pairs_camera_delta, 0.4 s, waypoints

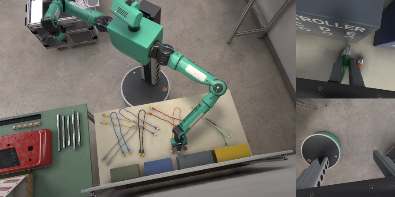R -610 -395 1411, 3 34 94, -85 -49 21, 110. L 224 367 1435, 10 71 70, -98 17 -4, 13. Base. Camera 1546, -3 -35 -94

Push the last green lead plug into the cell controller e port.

R: position x=+0 y=+0 z=+0 rotation rx=-0.1 ry=+0.0 rz=+0.0 | L: position x=+3 y=+7 z=-3 rotation rx=-1.1 ry=+0.3 rz=-0.1 grip=-13 | base forward=+0 left=+0 turn_left=+0.0
